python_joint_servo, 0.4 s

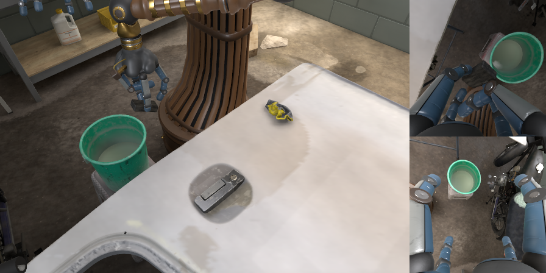R joints 28 70 -61 119 70 -99 120, 638 35 1153, 29 38 -88, 76 -65 -3, 195, tips 0 -110 179, 109 0 179, 0 109 179, -109 0 179. L joints 71 91 -101 122 -105 83 39, 583 398 951, 11 14 -98, 96 -26 7, 0, tips 0 -35 122, 31 0 186, 0 -52 179, -30 0 186. Torso joints 329. Camera 908 1099 1599, -42 -52 -75, -75 66 -4
right.servo_j([0.491, 1.223, -1.064, 2.081, 1.218, -1.730, 2.087])
right.gripper.move(0.195)
right.move_thumb(0.000, -0.110, 0.179)
right.move_index(0.109, 0.000, 0.179)
right.move_middle(0.000, 0.109, 0.179)
right.move_ring(-0.109, 0.000, 0.179)
left.servo_j([1.240, 1.586, -1.763, 2.136, -1.837, 1.443, 0.675])
left.gripper.move(0.000)
left.move_thumb(0.000, -0.035, 0.122)
left.move_index(0.031, 0.000, 0.186)
left.move_middle(0.000, -0.052, 0.179)
left.move_ring(-0.030, 0.000, 0.186)
torso.move(0.329)

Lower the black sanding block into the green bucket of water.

right.servo_j([0.491, 1.222, -1.064, 2.083, 1.217, -1.730, 2.089])
left.servo_j([1.055, 1.551, -1.762, 2.094, -1.969, 1.429, 0.841])
left.move_index(0.023, 0.000, 0.184)
left.move_middle(0.000, -0.053, 0.180)
left.move_ring(-0.022, 0.000, 0.184)
